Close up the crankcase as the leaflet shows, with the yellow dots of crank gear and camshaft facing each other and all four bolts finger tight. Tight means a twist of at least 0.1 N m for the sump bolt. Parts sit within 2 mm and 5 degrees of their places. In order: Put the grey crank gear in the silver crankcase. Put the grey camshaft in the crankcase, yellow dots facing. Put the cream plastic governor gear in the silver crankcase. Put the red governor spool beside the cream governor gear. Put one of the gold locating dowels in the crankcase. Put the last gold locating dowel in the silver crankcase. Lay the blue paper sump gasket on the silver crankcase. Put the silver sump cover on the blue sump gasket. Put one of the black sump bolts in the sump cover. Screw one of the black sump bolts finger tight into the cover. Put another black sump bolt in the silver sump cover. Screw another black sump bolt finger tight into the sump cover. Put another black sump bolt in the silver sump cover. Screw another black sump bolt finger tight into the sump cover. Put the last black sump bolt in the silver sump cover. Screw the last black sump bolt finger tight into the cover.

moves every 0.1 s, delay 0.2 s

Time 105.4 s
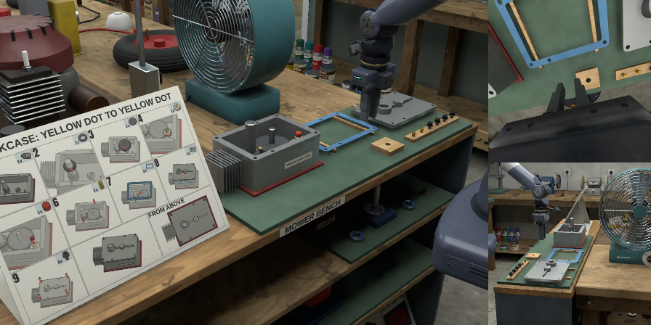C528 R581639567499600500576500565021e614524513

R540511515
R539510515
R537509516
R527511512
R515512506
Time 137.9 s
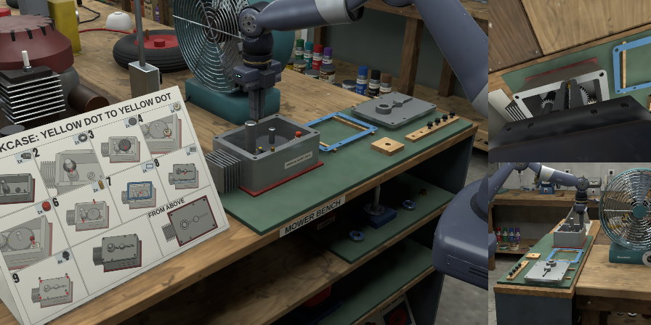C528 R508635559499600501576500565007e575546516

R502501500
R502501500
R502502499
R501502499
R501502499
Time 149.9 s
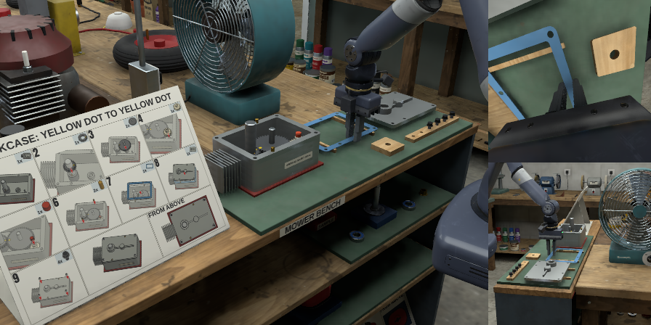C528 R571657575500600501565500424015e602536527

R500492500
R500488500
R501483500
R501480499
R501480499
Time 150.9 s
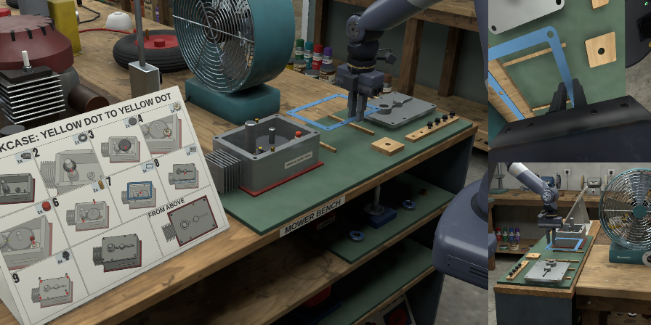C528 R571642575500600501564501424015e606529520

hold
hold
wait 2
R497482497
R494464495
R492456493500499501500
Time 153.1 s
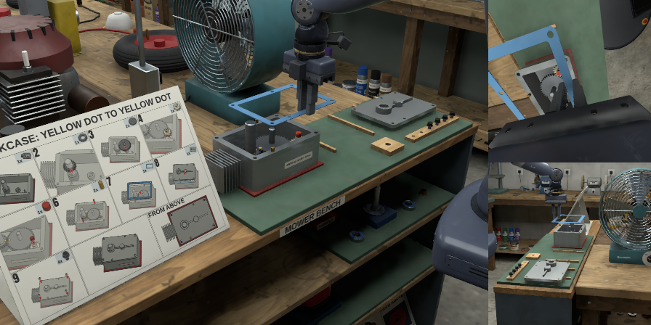C528 R532623536500600501565501424015e597525498

R494508494
R496507495
R498508496
R500510498
R500511500
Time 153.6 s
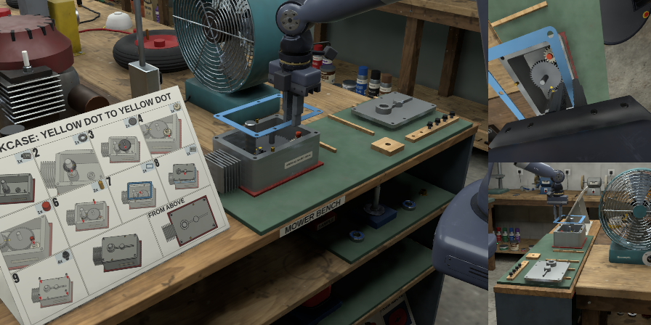C528 R526627530500600501565501424015e593527498

R500511500
R500510500
R501509500
R501506501
hold
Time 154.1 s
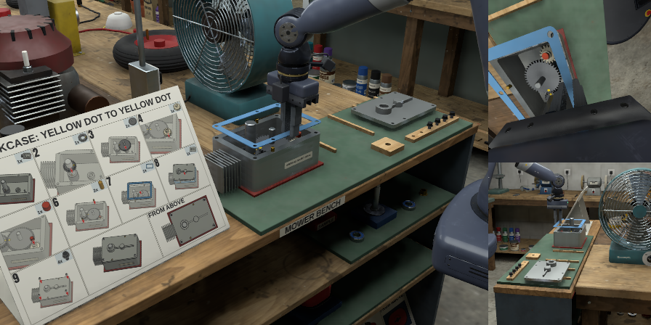C528 R526633530500600501565501424015e590528499

R501499500
hold
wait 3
R501501500
R502503500
R502504500
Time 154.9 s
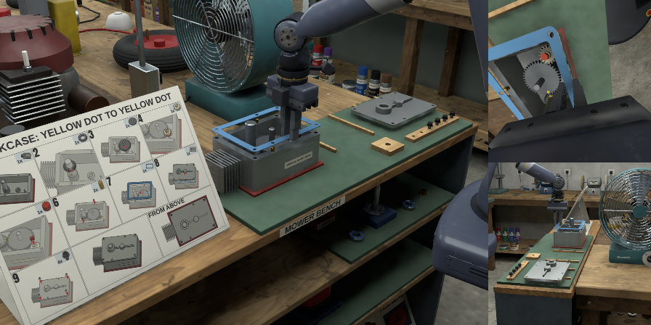C528 R526634530500600501565501424015e590528499

R501504500
hold
hold
hold
hold
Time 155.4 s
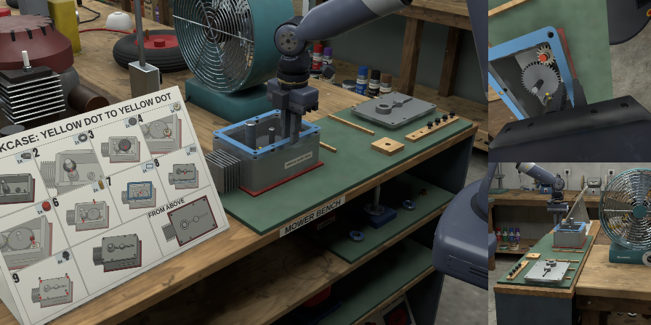C528 R526636530500600501565501424015e589529500

hold
hold
hold
R501500501
hold
R500500500
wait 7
R502500500
hold
R501500500
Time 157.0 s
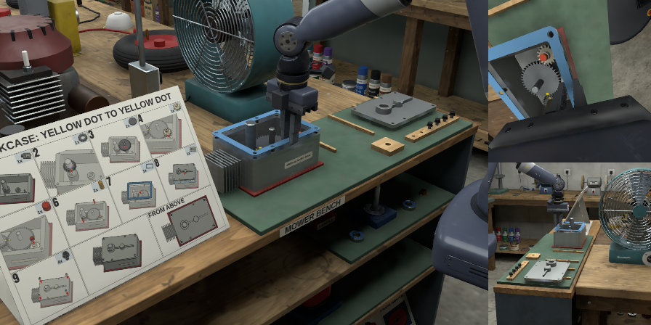C528 R526636530500600501565501424015e589529500

R500501500
R501501500
R501501500
hold
R501501500
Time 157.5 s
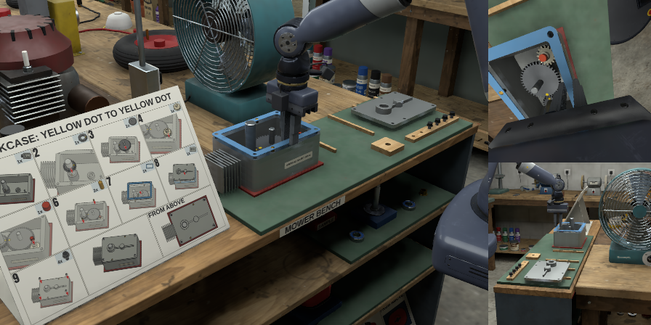C528 R526637530500600501565501424015e589529500

R501501500
R501501500
hold
R501500500
hold
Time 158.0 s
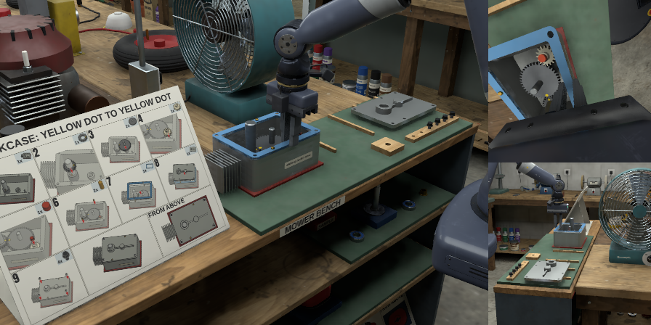C528 R526638530500600501565501424015e588530500

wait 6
R501500500
R501500500500500500514
R501500500500500500512
hold
hold
hold
hold
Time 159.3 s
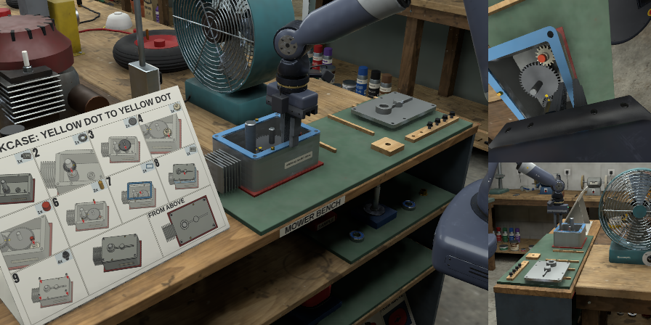C528 R526638530500600501565501424018e588530500

hold
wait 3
R501494500
R501488500
R501486500
R501487500
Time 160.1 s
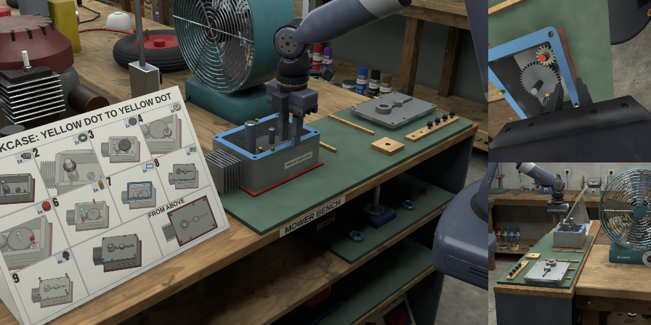C528 R526635530500600501565501424027e589529500

R501487500
R501488500
R501493501
R501497501
hold
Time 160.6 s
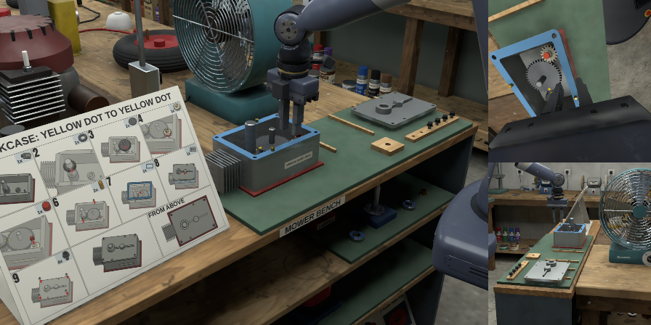C528 R526630530500600501565501424027e592527499

hold
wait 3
R513500513500500500495
R525500527
R529500533
R530500533
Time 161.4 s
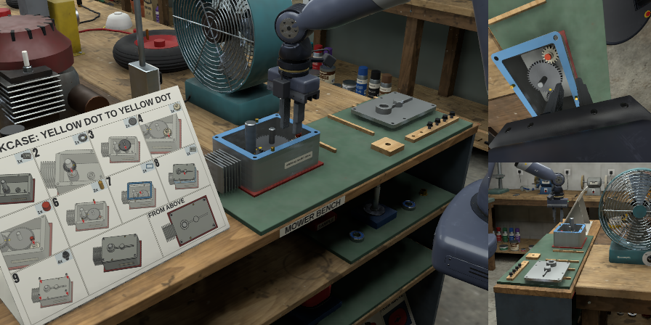C528 R529630534500600501565501424022e594527500

R529500533
R530500532
R530501533
R530502534
R530502534
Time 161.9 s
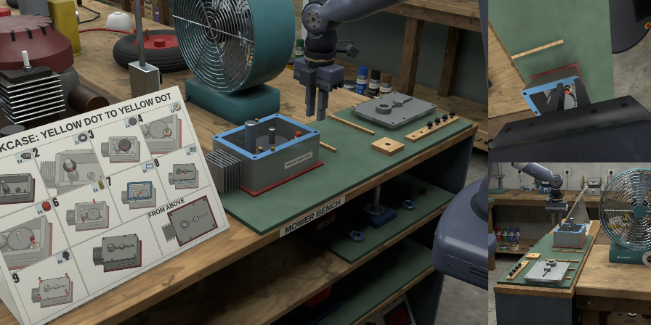C528 R545630551500600500565501424022e601526507

R530502533
R530502532
R529502532
R528501532
R528500533
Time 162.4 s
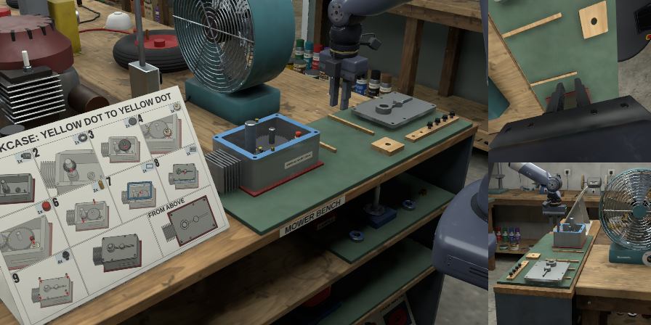C528 R561631570499600501565501424022e606527515

R528500533
R529501532
R529501532
R529500532
R529500532
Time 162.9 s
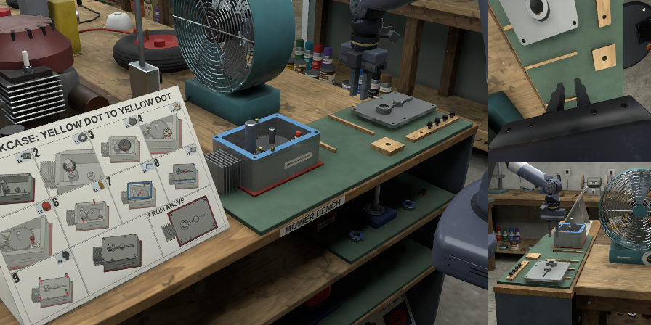C528 R577632587500600500565501424022e611530524

R528501531
R523505527500501500500
R519508522
R518510519
R518512518
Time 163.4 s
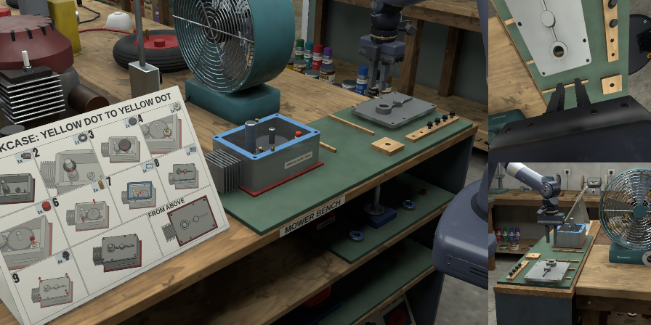C528 R591634604499600500565500424022e615536534

R518512518
R518511519
R517511519
R515512518
R511510512
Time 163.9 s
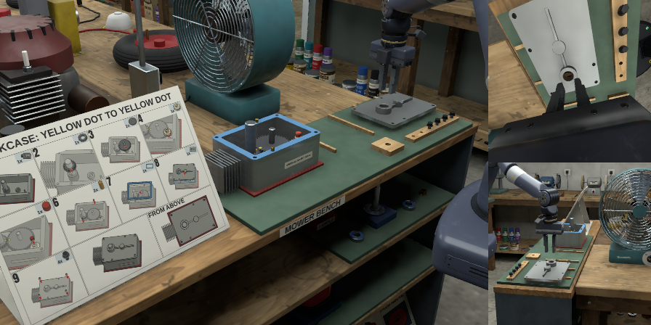C528 R601640614499600500565500424022e618542542

R506507505
R503506501
R503506501
R503507501
R503506501
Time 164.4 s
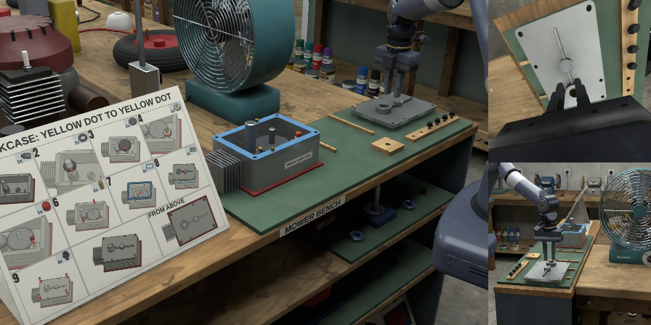C528 R605645619500600500565500424022e620546546

hold
hold
R500499499
hold
hold
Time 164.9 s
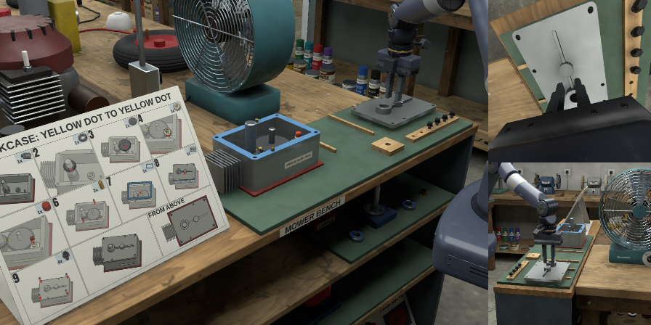C528 R606647619500600500564500424022e620547547

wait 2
R500501500500500500497
R500502500500500499497
R501503500
R501503500
R502504500
R501504499
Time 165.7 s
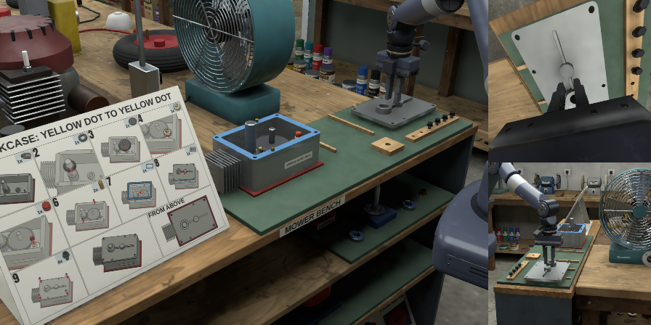C528 R606649620501600500565500424019e620548548

R501503499
R500503499
R500504499
R500504499
R501503499
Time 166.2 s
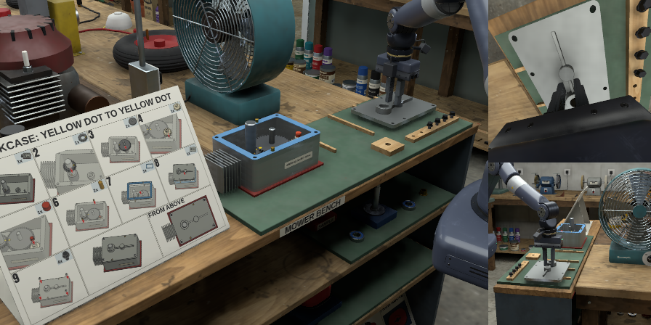C528 R606651620501600500564500424019e620549549

R501503499
R500503499
R500503499
R500502499
hold
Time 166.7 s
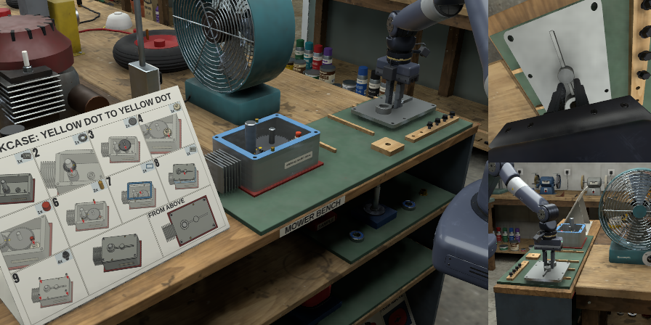C528 R606653620501600500564500424019e619550549

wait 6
R501500499
R500501499500499500481
R500501499
R500500499500500500500
hold
hold
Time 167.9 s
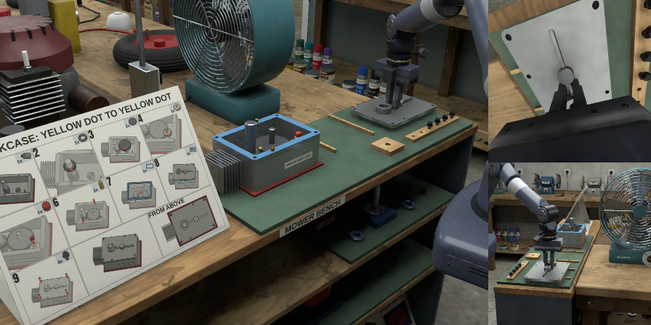C528 R606654619501600500565500424006e619550549

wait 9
R500498499
R500496500
R500495499
R500493499
R500492499
R500492500
R500493500
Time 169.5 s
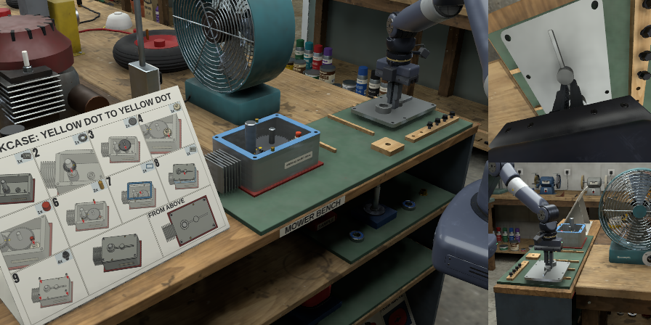C528 R606653619500600500565499424006e619550549

R500493499
R501489499
R501489499
R501490499
R500493498
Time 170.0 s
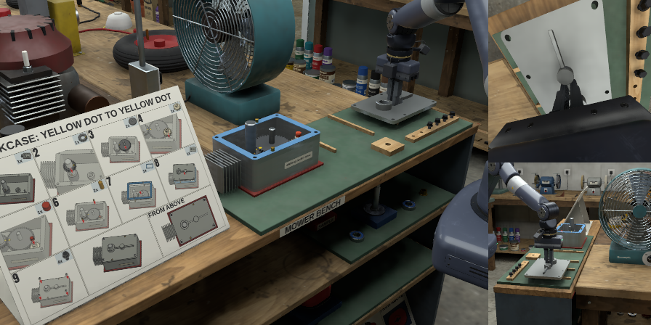C528 R606650620500600500565500424006e620548548

R500494499
hold
R501496499
hold
hold
hold
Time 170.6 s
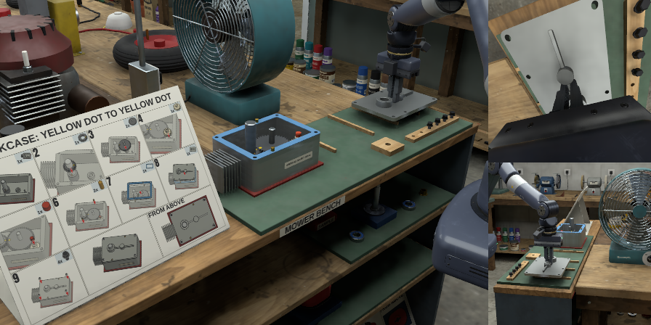C528 R606649620500600500565500424006e620548548

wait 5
R500496498
hold
hold
hold
R500493498
R499490497
R498487497
R497484496
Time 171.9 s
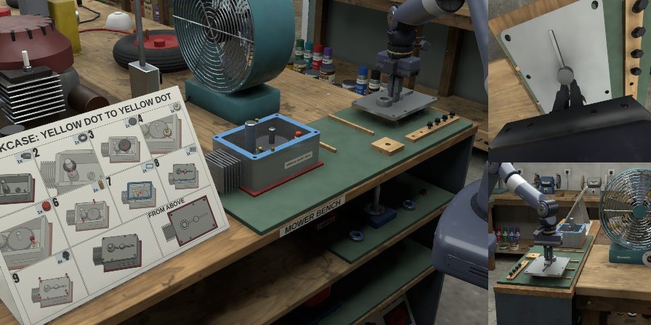C528 R606648619500600500565500424006e620547547

R497482496
R496480495
R494477494
R492475492
R490475490500499500500
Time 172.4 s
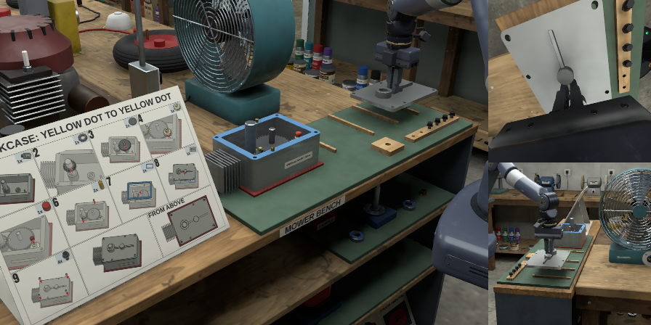C528 R604639617500600500565500424006e619543543

R487476489
R485477487
R484478485
R482478482
R480478480
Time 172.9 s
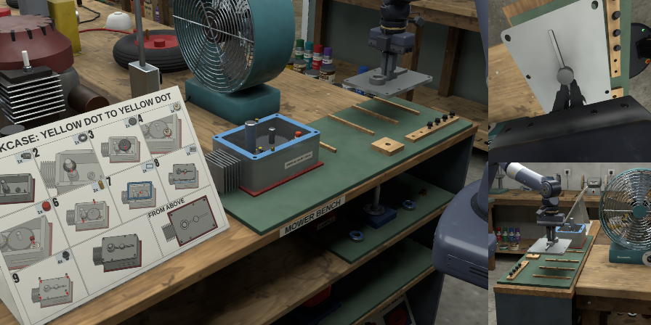C528 R596628611500600500565499424006e617537536

R477480479
R475481478
R475482477
R474483476
R474486476
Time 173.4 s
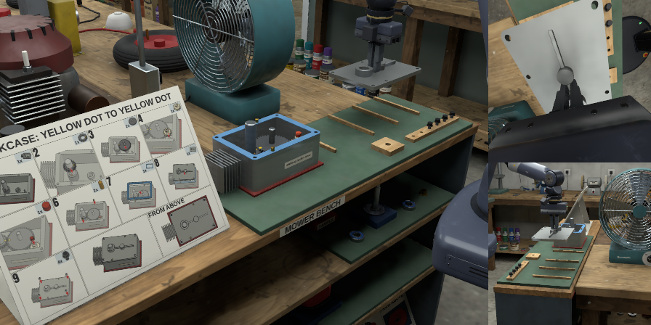C528 R583619600501600500565499424006e613531527

R474489475
R474492476
R475494477
R475496477
R475496477
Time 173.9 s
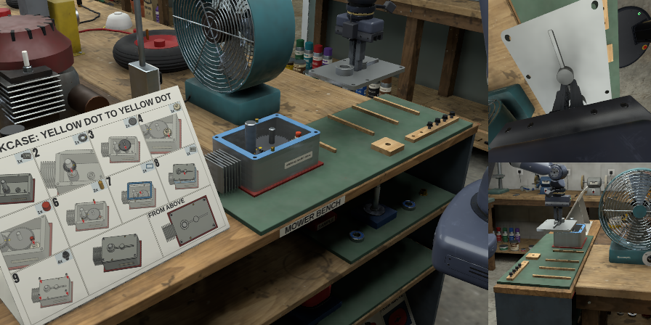C528 R568615588501600500565499424006e609528519

R474497477
R473498477
R472498476
R472498475
R473497474
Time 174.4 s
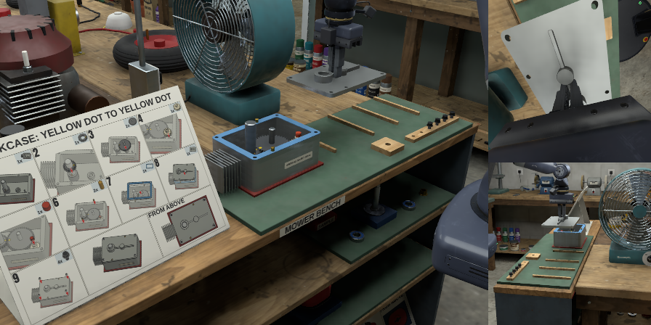C528 R553616575501600500565499424006e604527514

R473496474
R473496474
R473496474
R474496474
R475496475
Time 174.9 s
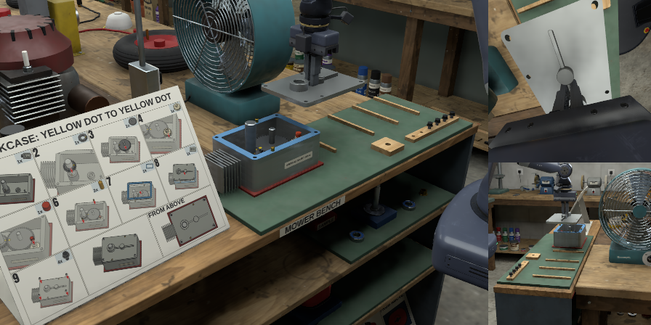C528 R537616562501600500565500424006e597528510

R475497477
R476497478
R478496480
R480496481
R483497484
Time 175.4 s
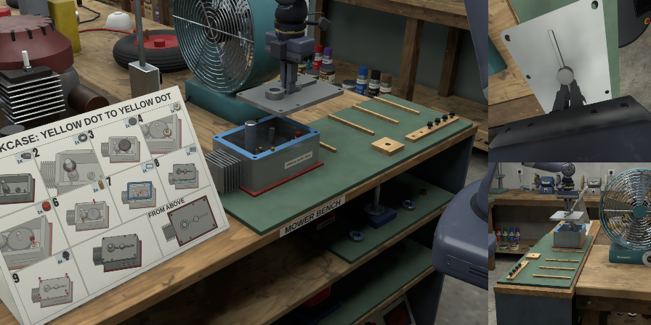C528 R523616549501600500565499424006e591530506

R486497486
R488497488
R491498491
R493500493
R495502495
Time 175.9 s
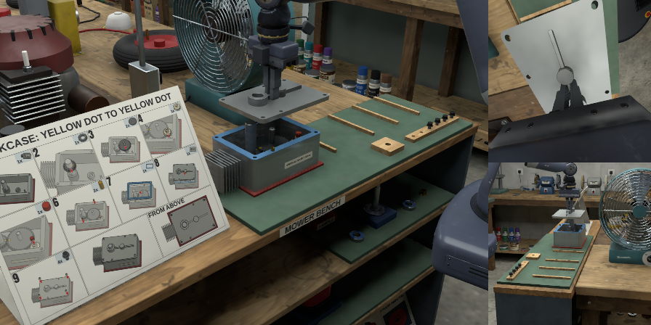C528 R515616542501600500565499424006e586532504

R496505496
R497506497
R498504498
R499501498
R500499499
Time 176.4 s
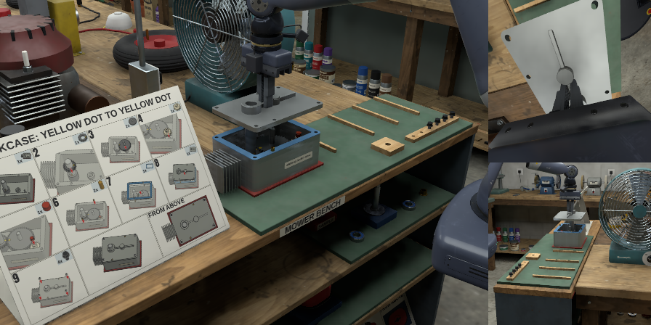C528 R512620540501600500565499424006e584534504

hold
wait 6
R502497500
R503497501
hold
hold
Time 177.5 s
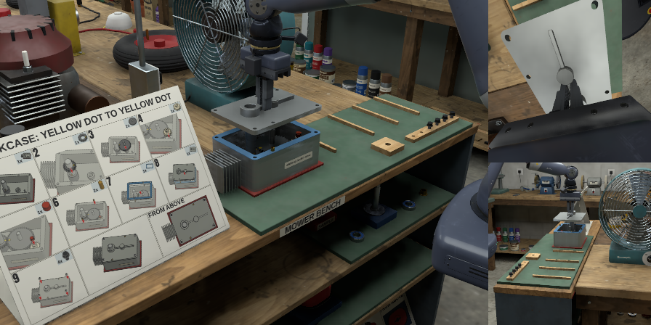C528 R512621540500600500565500424006e583534504

hold
R501497500
R501499500
R502500500
R502500500
R502499500501500500500
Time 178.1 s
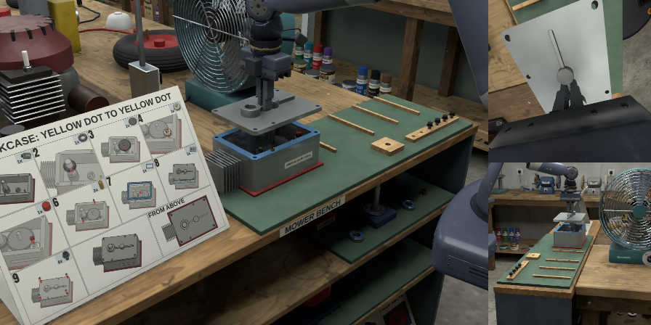C528 R512622540500600500565500424006e583534504

R502499500
R502498500
hold
hold
hold
hold
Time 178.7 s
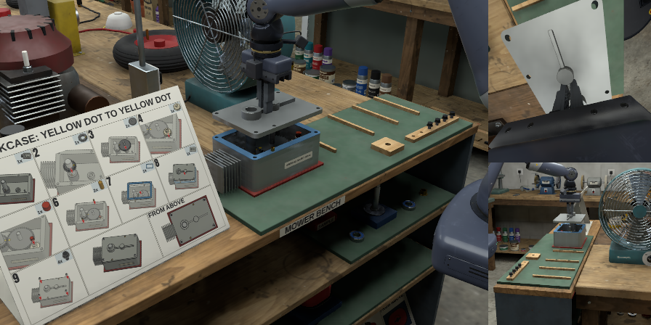C528 R513623540500600501565500424006e583534504

hold
hold
R500497500
R500498500
hold
hold
hold
hold
hold
R501497500
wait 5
R501498500
hold
R501498500
